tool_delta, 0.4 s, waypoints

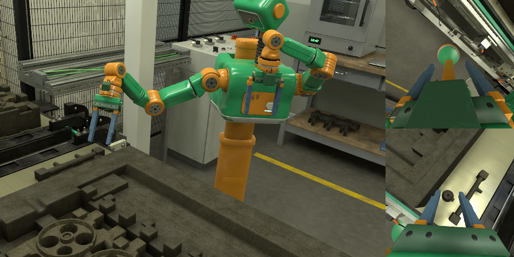R -239 550 1079, -10 82 -56, -99 -3 13, 46. L 258 434 1145, 0 100 0, -99 0 -11, 80. Camera 653, 4 41 91, 100 -9 0

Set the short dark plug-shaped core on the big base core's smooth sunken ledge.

R471497553502501503500 L500500500500500500500
